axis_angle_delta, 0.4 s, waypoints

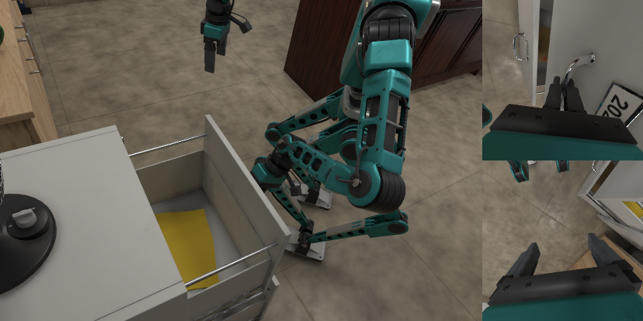R 469 63 750, 0 0 -100, 0 100 0, 94. L 249 361 519, 36 36 -86, 61 61 51, 13. Camera 195 942 1326, 11 -66 -74, -95 -28 11

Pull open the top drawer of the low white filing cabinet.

right position: 0.0 0.0 0.0
left position: -3.3 -3.2 0.1; rotation: -0.58 0.80 0.12 0.7; gripper: 0.0
